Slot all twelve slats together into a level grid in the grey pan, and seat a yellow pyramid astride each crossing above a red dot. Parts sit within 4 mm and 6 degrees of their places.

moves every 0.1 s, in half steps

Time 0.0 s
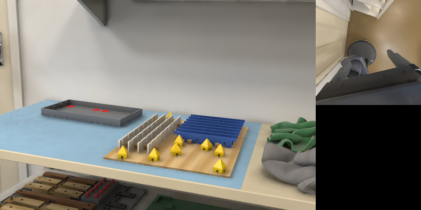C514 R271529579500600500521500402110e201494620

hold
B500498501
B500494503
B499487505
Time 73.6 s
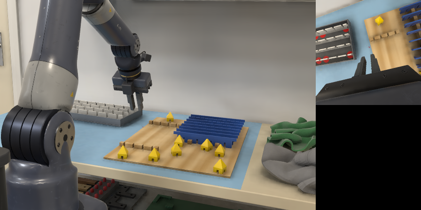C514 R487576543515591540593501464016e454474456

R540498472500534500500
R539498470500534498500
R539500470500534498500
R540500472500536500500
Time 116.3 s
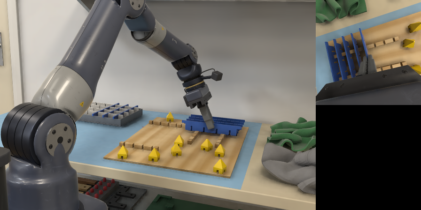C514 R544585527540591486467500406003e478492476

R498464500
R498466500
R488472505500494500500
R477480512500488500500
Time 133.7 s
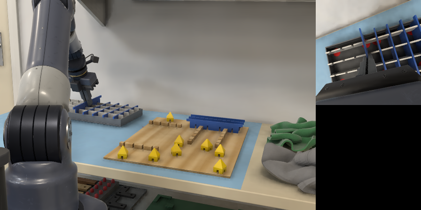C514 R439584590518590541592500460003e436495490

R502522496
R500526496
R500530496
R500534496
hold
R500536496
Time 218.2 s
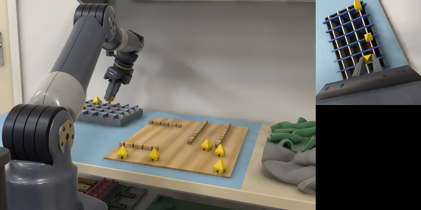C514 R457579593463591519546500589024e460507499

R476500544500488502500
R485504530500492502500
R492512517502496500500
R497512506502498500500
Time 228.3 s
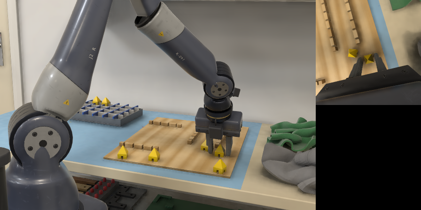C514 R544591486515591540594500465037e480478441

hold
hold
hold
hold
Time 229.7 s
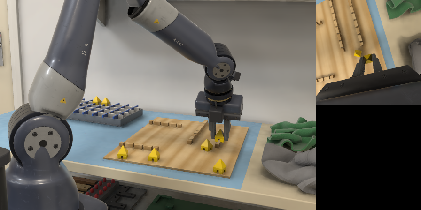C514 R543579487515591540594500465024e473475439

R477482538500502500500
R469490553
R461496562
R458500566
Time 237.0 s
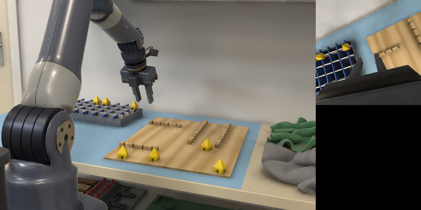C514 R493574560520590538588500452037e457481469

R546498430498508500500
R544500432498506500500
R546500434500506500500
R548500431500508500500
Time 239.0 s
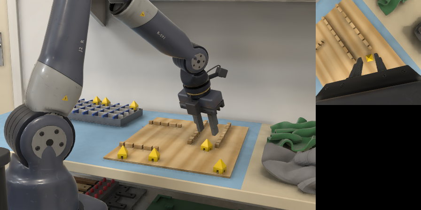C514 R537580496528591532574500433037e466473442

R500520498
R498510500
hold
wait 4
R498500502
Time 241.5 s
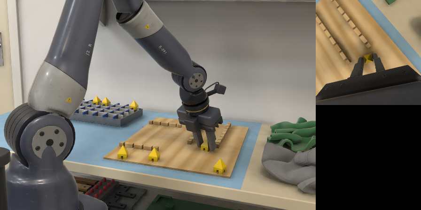C514 R537591496528591532574500433027e472476446

hold
hold
hold
hold
R500488500
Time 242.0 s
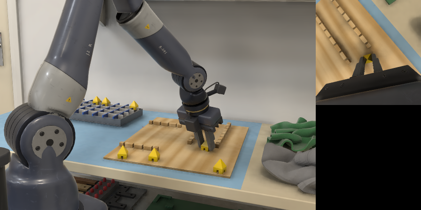C514 R537591496528591531574500433024e472476446

R500478500
R502468500
R502462500
R500460500500500500490
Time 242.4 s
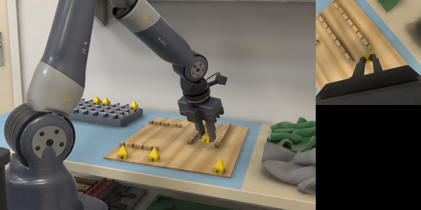C514 R537583497528591532574500433024e468474444

R496462502
R481472512
R466482523500498500500
R449492535500496500500
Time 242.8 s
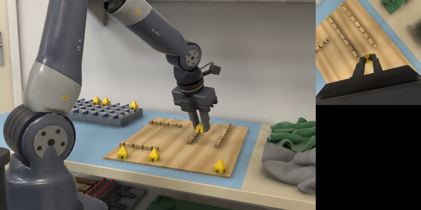C514 R532578500528591532575500434023e463472442

R440500542500496500500
R436502544500496500500
R436500546500494500500
R436498544500494502500
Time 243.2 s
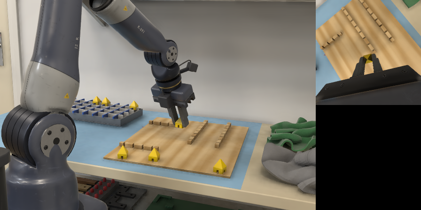C514 R519578509528591532577499436023e458471443

R436498542500496502500
R436498544502496500500
R438498546502494500500
R438498546500494502500
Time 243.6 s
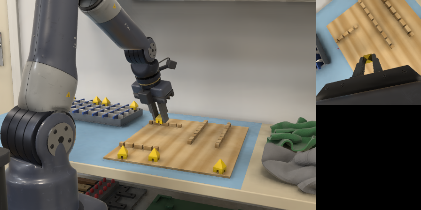C514 R503578520526591534579500439023e454471444

R436500544500496502500
R436500544500496500500
R438500544500494500500
R436500542500494502500
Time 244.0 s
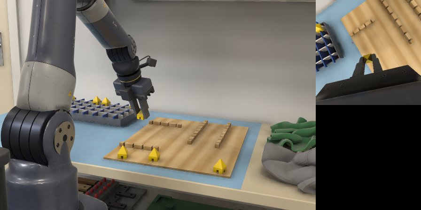C514 R489578530525591534581499442023e451472448

R434500542502496502500
R434498544502496500500
R436498544500494500500
R438500544500494502500
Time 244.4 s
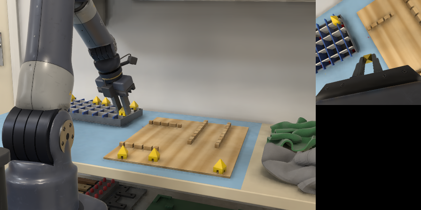C514 R474578540524591535583500445023e448473453

R438500546500496502500
R438498546500496500500
R436498546502494500500
R436498546
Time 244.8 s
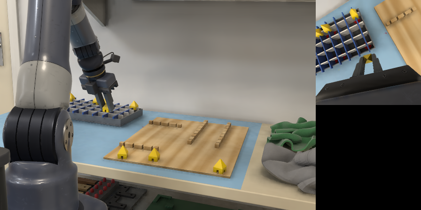C514 R460578550522591536585500448023e444475459

R436500546500496500500
R434500544500494502500
R436500546500494502500
R438500546500494500500
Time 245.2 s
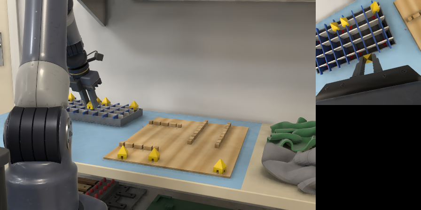C514 R445578560521591536587500451023e440478467

R438502546
R436500544502496500500
R436500546500494502500
R436498546500494502500
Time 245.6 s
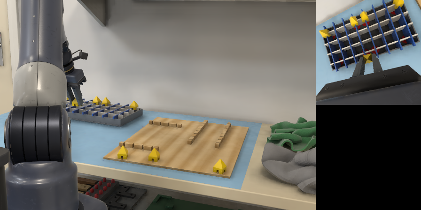C514 R431578571519591537589500454023e434483475

R436498544502496500500
R434498544502496500500
R436498544500494500500
R440498542
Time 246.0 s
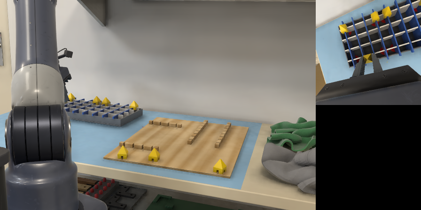C514 R416578581519591538590499457023e427490483

R443496537502496502500
R451496533502496502500
R462500526500496500500
R475508514
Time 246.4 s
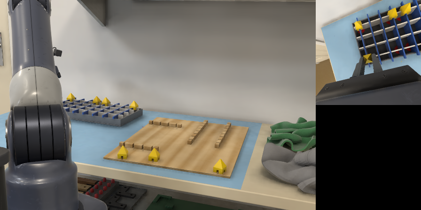C514 R406579588517591538591500459023e422497489

R488514505
R498516500
R500514498
R502508498
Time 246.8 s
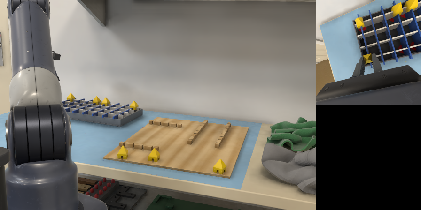C514 R405582588517591538591500459023e420499490

hold
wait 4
R502498496
hold
hold
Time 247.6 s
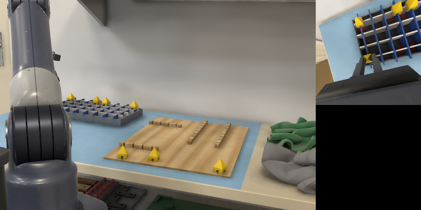C514 R405582588517591538591500459023e421499490

R502496498
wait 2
R500498498
hold
R500500498
hold
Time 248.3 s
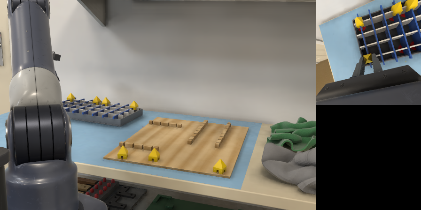C514 R405582588517591538591500459023e421499490

R500502498
R502502498
R502504498
R502504498
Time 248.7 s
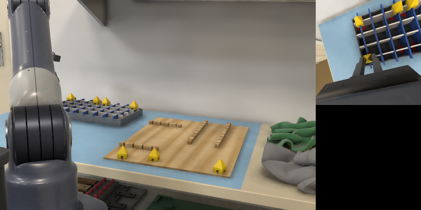C514 R405583588517591538591500459023e420499491

R502504498
R500502498
hold
hold
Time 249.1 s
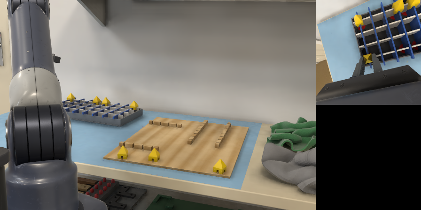C514 R405584588517591538591500459023e420499491

R502498498
hold
R502498498500500500515
R502498498500500500508
hold
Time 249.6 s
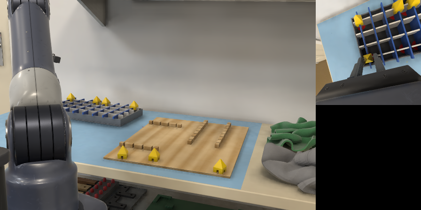C514 R405584588517591538591500459031e420499491

hold
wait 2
R500490496
R497480490
R495470486
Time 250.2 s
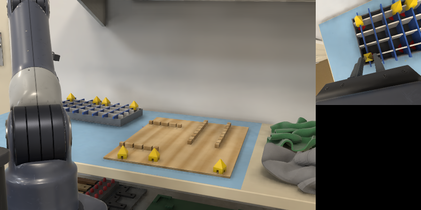C514 R405582587517591538591500459031e420498490

R495464484
R494462480
R498466478500500500505
R511474469
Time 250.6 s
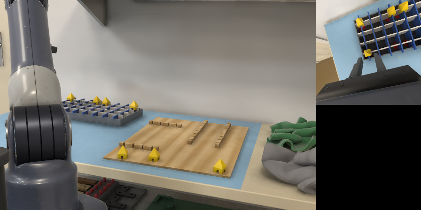C514 R404574583517591539591500459036e421494486

R528484457
R541494448500498500500
R551498443
R555500443
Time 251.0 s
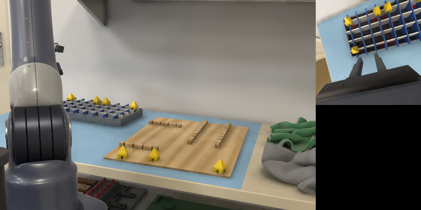C514 R414573571517591539592500460036e426486477

R555500443500498500500
R555502439
R554502437
R554500437
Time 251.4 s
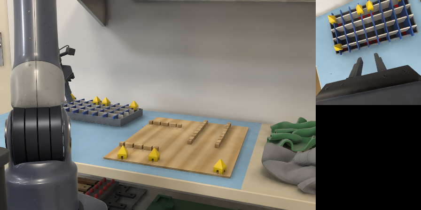C514 R426574558517591539592500461036e432478466

R554500437500498500500
R554500437
R553500439
R551498439
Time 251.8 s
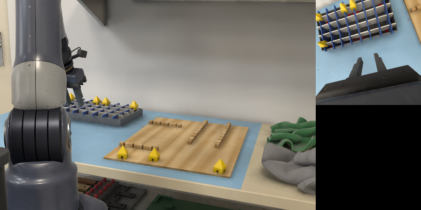C514 R437574545516590540593500462036e438473455

R550498437498498500500
R551500439
R555502441
R555500441500498500500
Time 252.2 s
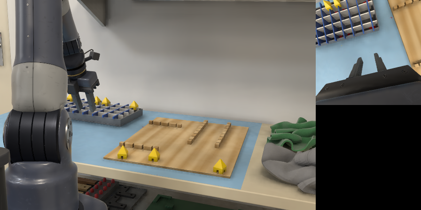C514 R449574532515591539593500464036e442470443

R553498441
R553500443
R555502445
R555500443
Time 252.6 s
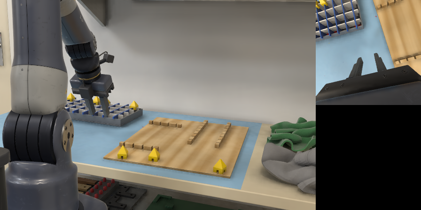C514 R461575519515591540593501464036e443469432

R555498439500498500500
R554500437
R553500439500498498500
R553500441
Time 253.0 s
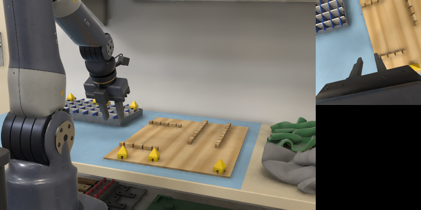C514 R473575506514590540594501466036e441469422

R555502441
R555502441
R553500443498498500500
R551502445
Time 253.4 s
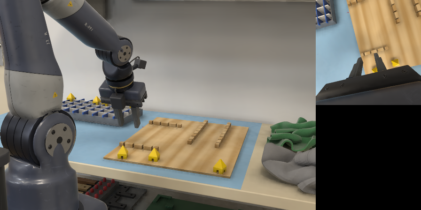C514 R484575493513591540594501467036e436469418

R553504445
R553504445500498498500
R553502445
R544506452
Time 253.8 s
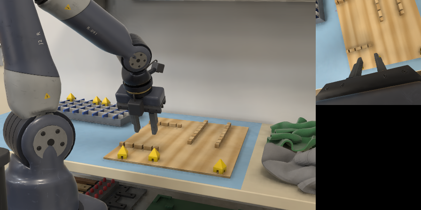C514 R496575481513590541595500468036e434469420

R535510463
R522520476
R511530487498500500500
R503528494
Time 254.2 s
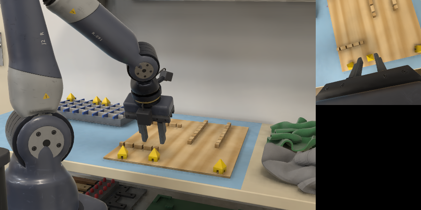C514 R500580477513591540595500468036e438469424

R500520498
R500510500
hold
hold
hold
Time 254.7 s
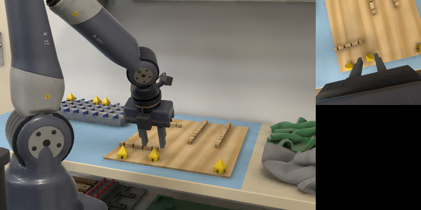C514 R500582477513591540595500468036e440469425

hold
R500500500
R498502502
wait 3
R502506500
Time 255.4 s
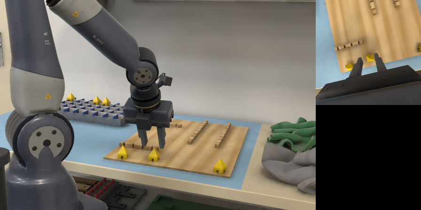C514 R499583477513591540595500468036e440469425

R502514498500498500500
R502520498
R502522498
R502520500
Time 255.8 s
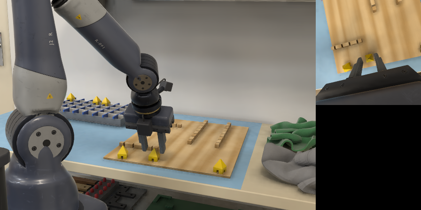C514 R500587476513591540595500469036e444469427

R502518500
R500516500
R500514500
R500508500
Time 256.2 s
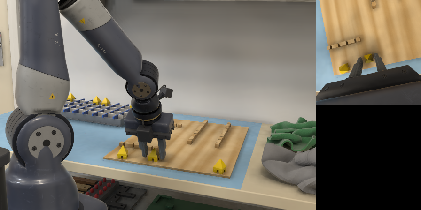C514 R500590477513591540595500469036e448469430

hold
R500500500
R500500500500500500479
hold
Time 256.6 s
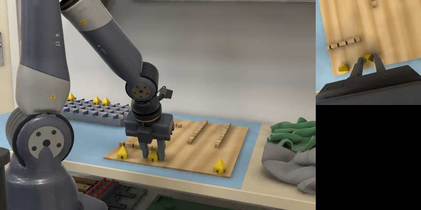C514 R500591477513591540595500469029e449469430

hold
hold
hold
hold
R500490500
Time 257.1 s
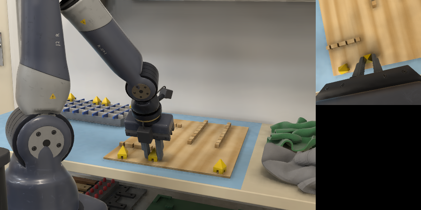C514 R500590477513591540595500469024e449469430

R502478502
R502468500
R502462500
R500460500
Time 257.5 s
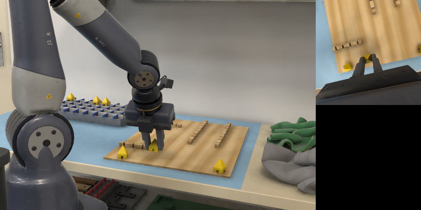C514 R500583477513591540595500469024e442469426

R494462505
R486472519
R475484536
R467492553
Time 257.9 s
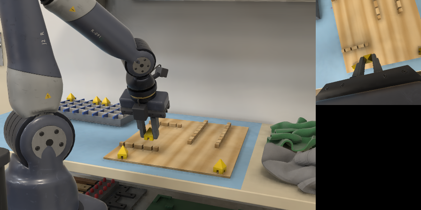C514 R496578482513591540595500469024e437469422

R460498564500502500500
R454500568
R454500568502502502500
R454500566
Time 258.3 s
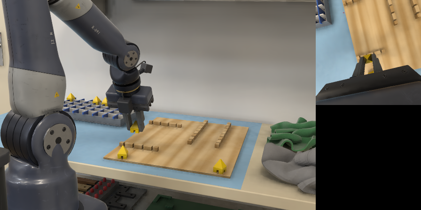C514 R486578497514591539594500467024e440469423

R456502566502502500500
R456502566
R454502568
R456502568500502502500
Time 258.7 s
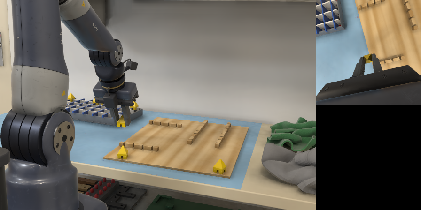C514 R476578512515591540594499466024e444469429

R458502566
R456500566
R454498566500502500500
R454500566
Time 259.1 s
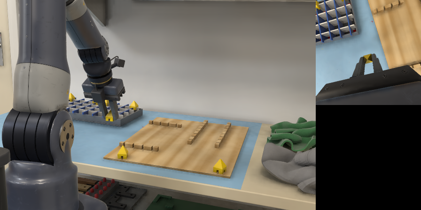C514 R466578527516591539593499464024e445470440

R456502566502502502500
R458502566502502502500
R456500568
R456500566500502500500
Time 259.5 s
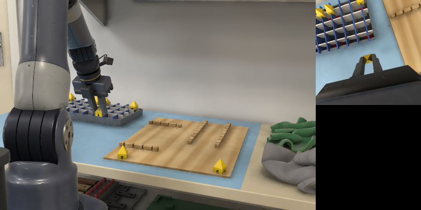C514 R456579542516591539593500463024e444472451

R456498564
R456498566
R456496566502502502500
R456496566
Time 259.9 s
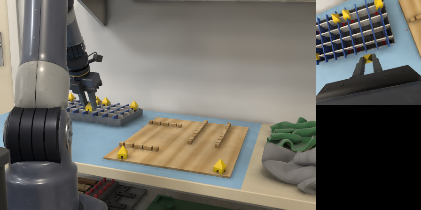C514 R446578556516591539592500461024e441476463

R456496564500502500500
R458498566
R460500564
R465500551502502500500
